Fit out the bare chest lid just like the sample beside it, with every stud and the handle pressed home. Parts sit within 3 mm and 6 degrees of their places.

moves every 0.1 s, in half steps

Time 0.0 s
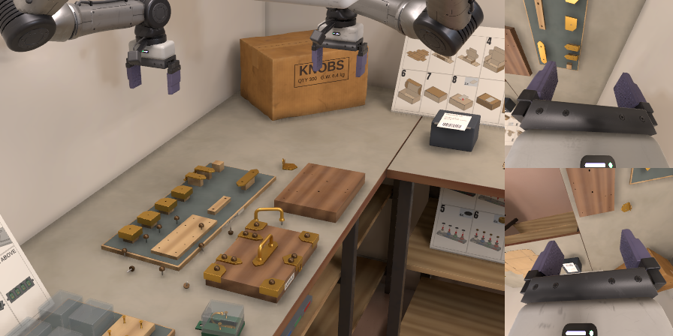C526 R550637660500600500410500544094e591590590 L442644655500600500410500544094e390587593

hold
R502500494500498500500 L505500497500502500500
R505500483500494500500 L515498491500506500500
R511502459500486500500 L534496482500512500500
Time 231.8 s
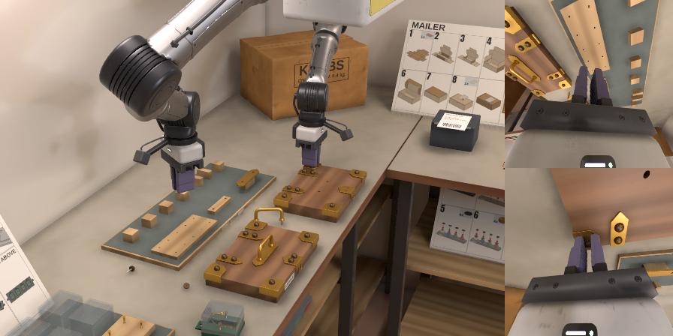C526 R537706682500600500457500410011e556623753 L462681598499600500448499585009e454595527

R500506500500500500505
hold
hold
hold
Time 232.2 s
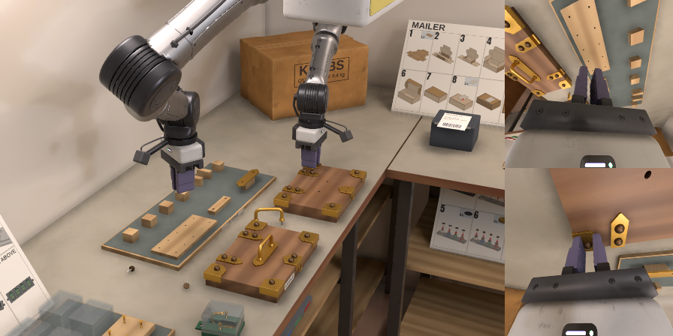C526 R537707682500600500457500410016e556623752 L462681598499600500448499585009e454595527

R500496500
R500492500
R499488502
R499486502
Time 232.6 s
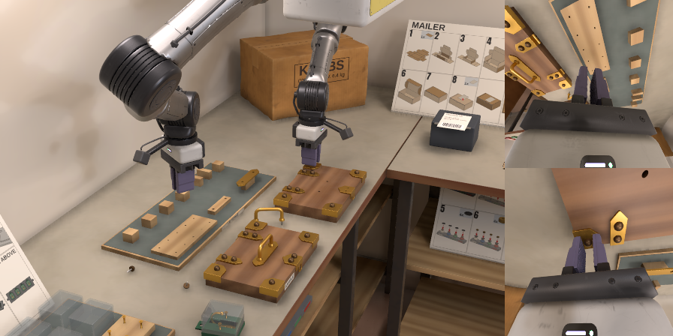C526 R537705682500600500457500410016e557623753 L462681598499600500448499585009e454595527

R500488500
R500490500
hold
hold
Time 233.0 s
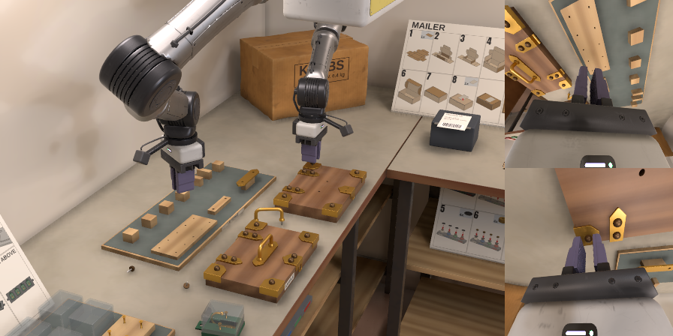C526 R537704682499600500457500410016e557622754 L462681598499600500448499585009e454595527

R502500501500500500484
hold
hold
hold
hold
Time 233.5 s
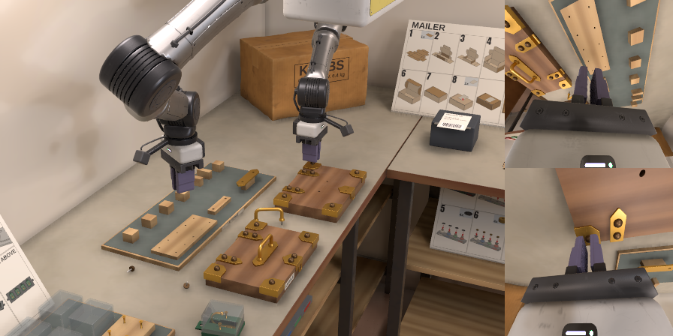C526 R538703682499600500457500410005e557622754 L462681598499600500448499585009e454595527

hold
hold
R498502499e492498500
R498506499
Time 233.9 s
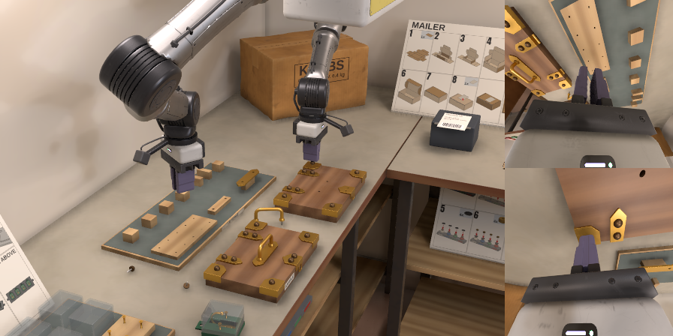C526 R538704682500600500457500410000e556622754 L462681598499600500448499585009e454595527

R500510500
R502512501
R502516501
R500520500
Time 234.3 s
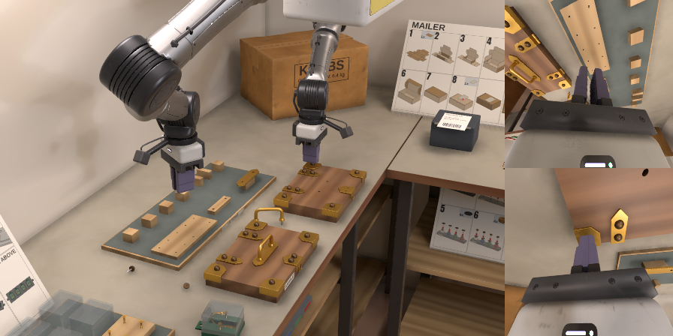C526 R537705683499600500457500409000e556622753 L461681598499600500448499585009e454595528

R500516500
R502516501
hold
hold
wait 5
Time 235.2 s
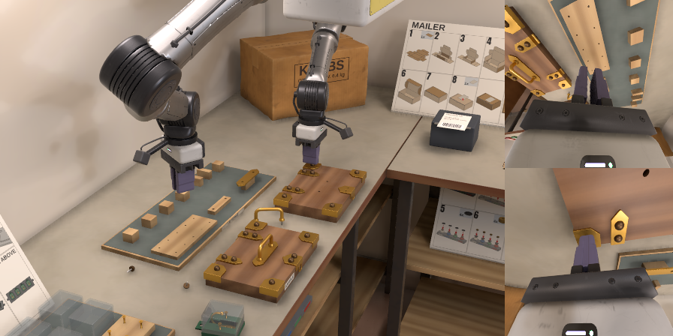C526 R537706683500600500458500409000e556623753 L462681598499600500448499585009e454595528

R502510499 L501504490500508500508
R502500501 L501508480500518500500
R501482502 L505516464500534500500
R503462511 L506522452500550500500
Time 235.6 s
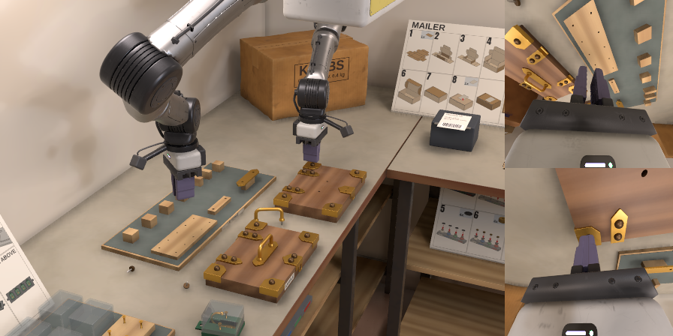C526 R538703683500600500457500409000e557622754 L462684593499600500464499593015e455593526

R507454535e511464538 L506526444500560500500
R514460557e522450551 L507528442500564500500
R518468583e539436558 L507530440500566500500
R520474596e552426561 L508532438500566500500
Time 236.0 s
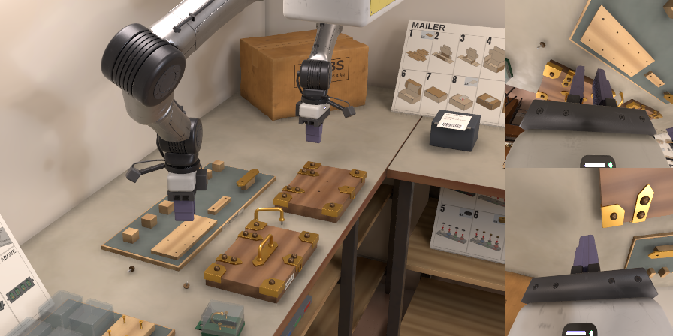C526 R541695697499600500457500410000e562612764 L463690580500600501511500599017e456588521

R523474603e557420558 L506532439500566500500
R525474604e561420551 L505530441500566500500
R525474602e563418543 L503528441500566500500
R524476599 L506530439500566500500
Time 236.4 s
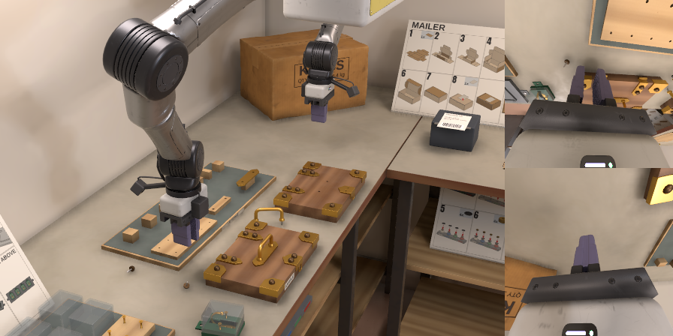C526 R546689719499600500457500409000e575595775 L464696567500600501557499582017e458585519

R524472599 L506530439500566500500
R524470597 L507530440500566500500
R525472593 L507530442500562500500
R521478586 L505526448499556502500
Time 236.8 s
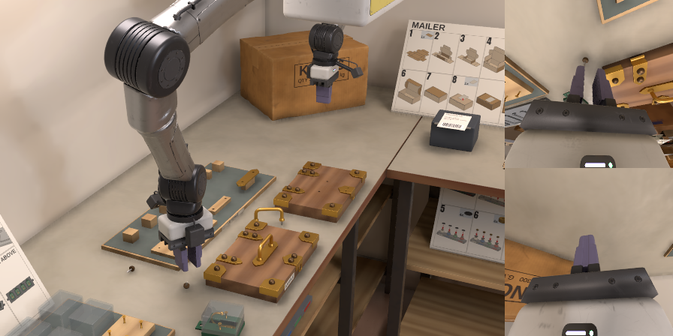C526 R551683739499600500457500410000e589579779 L466703555500600501588499548017e458584518

R514484566 L502518461499542502500
R508490539 L502510476498526499500
R503496519 L499504487498512499500
L499502496500504500500
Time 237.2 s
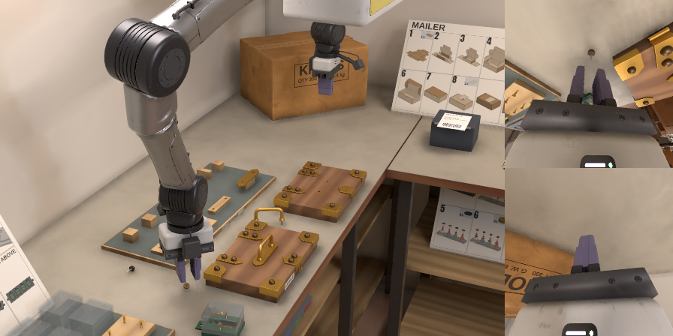C526 R553681747499600500457500410000e595573779 L466705550500600500595500531017e459584518

hold
hold
hold
L502500501
hold
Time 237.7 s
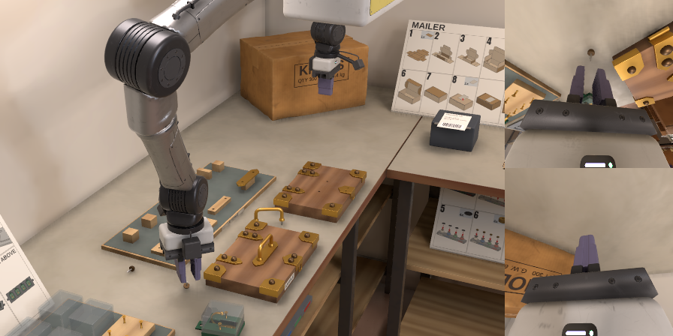C526 R553681747499600500457500410000e595573779 L466705550500600500595500531017e459584518

hold
hold
L500506500
L502512501498498501500
L502522501e492518514
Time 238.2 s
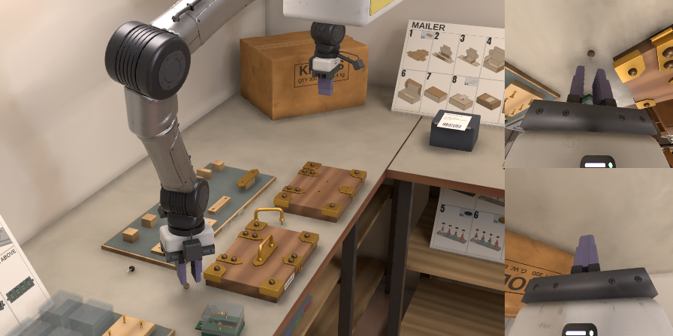C526 R553681746499600500457500410000e595573779 L467707550500600500595501532017e459585518

L501526502
L499526502499500502500
L500520500
L501514498
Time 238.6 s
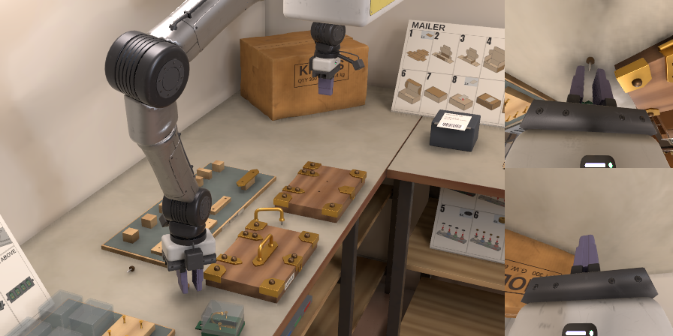C526 R553681747500600500457500410000e595573779 L467712550499600499595501532017e458590521

L498506499
hold
L500502500
L500502500500500500483
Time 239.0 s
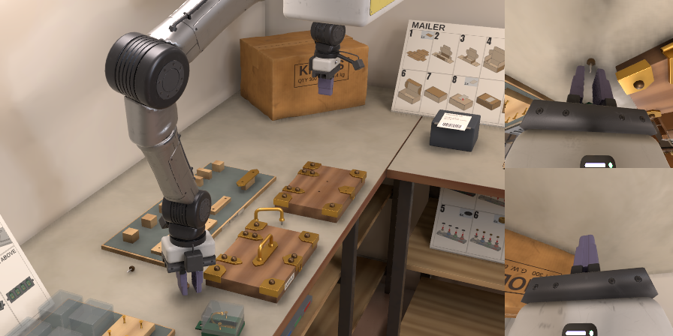C526 R553681747499600500457500410000e595573779 L466712550499600499595501532017e458590521

hold
hold
hold
hold
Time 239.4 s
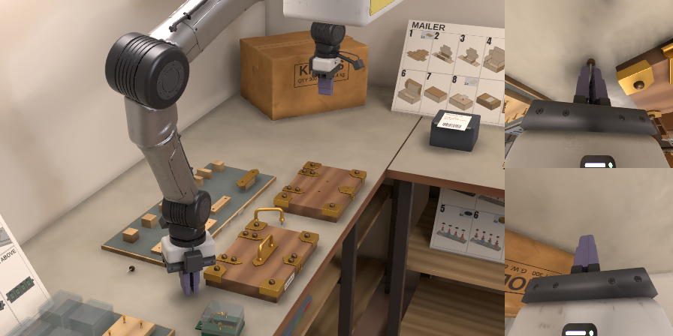C526 R553681747499600500457500410000e595573779 L466712550499600499595501532002e458590522

hold
hold
hold
L500492500
L500486500
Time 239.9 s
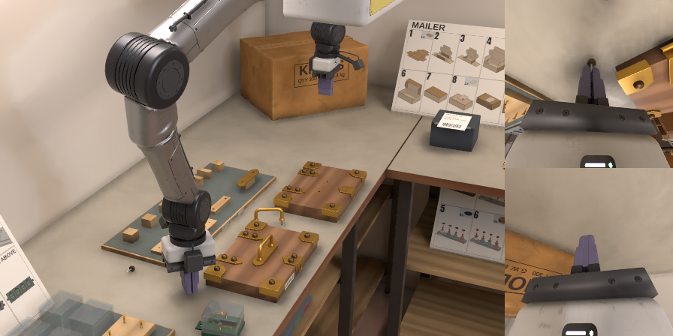C526 R553681747499600500457500410000e595573779 L466712550499600499595501532001e458590521

L499476498
L501468498
L501472498
L500482500
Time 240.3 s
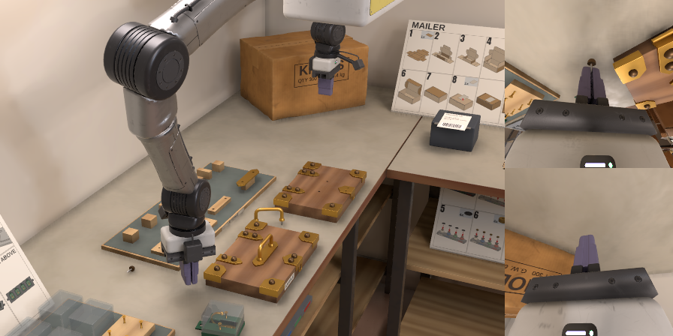C526 R553681746499600500457500410000e595573779 L466706550499600499595502532001e458585519

L499490502
hold
hold
hold
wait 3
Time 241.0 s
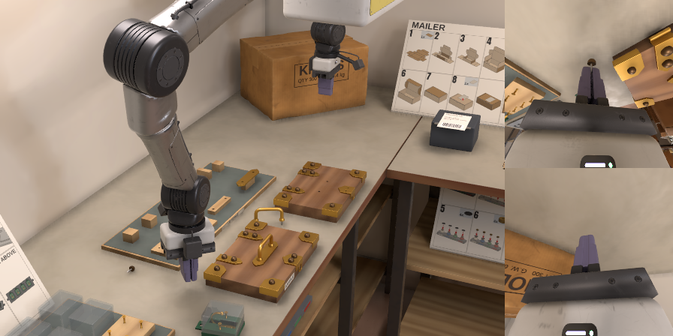C526 R553681747499600500457500410000e595573779 L466705550499600499595501532001e458584518

R493498486496502499523 L504498509504500501500
R485496469490504497500 L507494520512502503500
R471492445484506498500e467512506 L511486536521506506500
R460490423480510497500e453520506 L516480550529508508500
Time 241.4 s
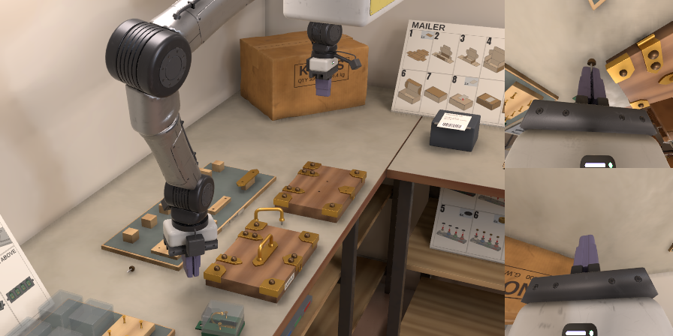C526 R550680740501600494455495411000e592575779 L468703554497600507595501531001e459584517

R454486407476510498500e447526505 L520476559535510509500
R454484401474510497500 L523476562539510508500
R452480399472510497500 L523478562539510508500
R450480398472512497500 L523478564537510510500
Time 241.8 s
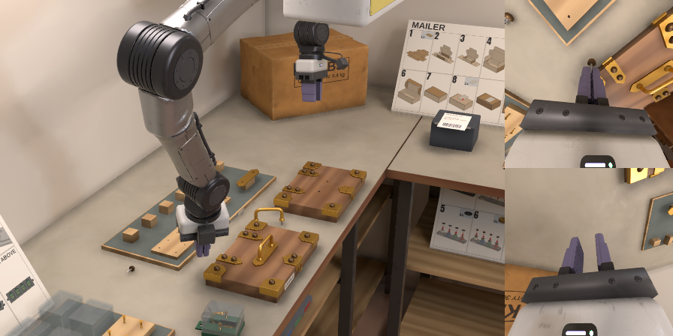C526 R539677720502597475448480417023e580581780 L472699567492594534597500524001e464584513

R452482399472512497500 L522476566539510510500
R454482399474512497500e437538490 L524474566539510510500
R452480401474510497500 L523474564539510510500
R449478404472510497500 L522472566539510510500
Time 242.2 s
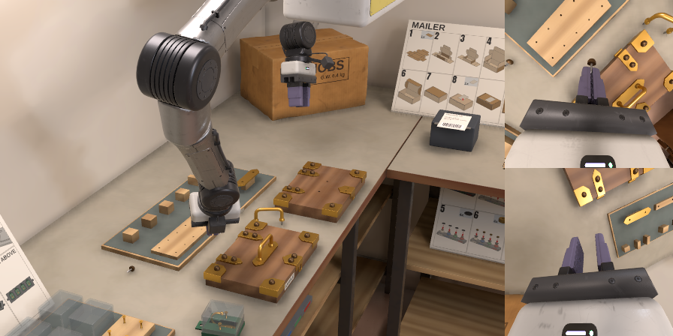C526 R529673698501590457441466427023e567590777 L477693581489580559599501517001e472588510

R452478407472512497500 L525472564537510510500
R454480405474512497500 L525472562537510510500
R453480403474510497500e442544468 L525472562537510510500
R449480402474510497500e439544463 L523470562539510508500
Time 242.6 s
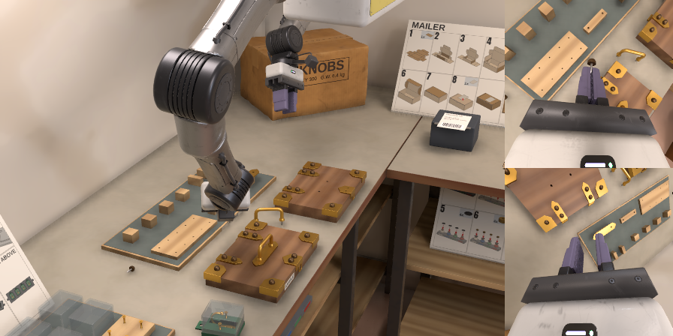C526 R519668678499580440434454440023e555599771 L482688594489561579599505510001e476594511

R447478401474512497500e445546459 L525470562539512508500
R451480404474512497500e452548454 L528470559537512510500
R453482403472512497500e455548451 L530468560537510510500
R453484403472512497500 L528468559539510508500
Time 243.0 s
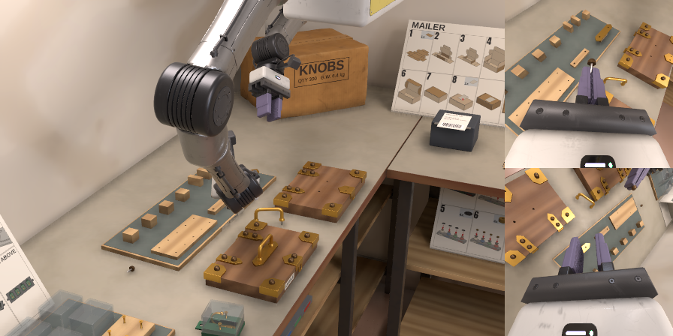C526 R508664657495567426428446456023e544609762 L488681607492536593599509505001e476601515

R452484407473510499500 L527470557539510510500
R455486412478510498500 L527470555537510510500
R466498423484508500500 L527472557535510509500
R479510437490504499500 L523474554533510509500
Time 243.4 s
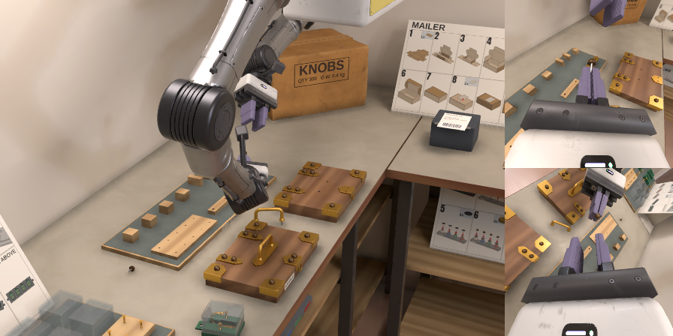C526 R499662638491554416425441470023e537619749 L494675619498509600599515501001e476610522

R490514460 L517480539527508507500
R495512478 L510488523518504503500
Re496504493 L505494512508502502500
hold
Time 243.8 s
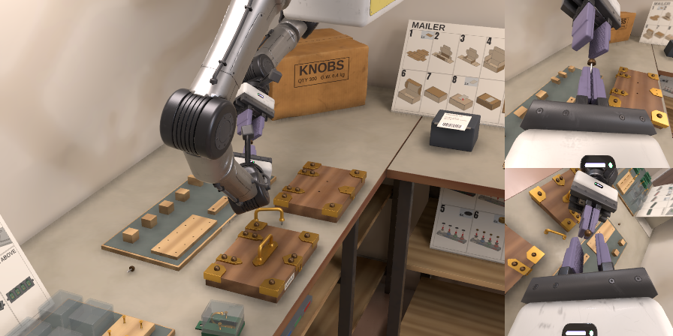C526 R497664632490552415425441472023e535623744 L497672625502495600598519499001e476615526

R500500500
L498500501
hold
hold
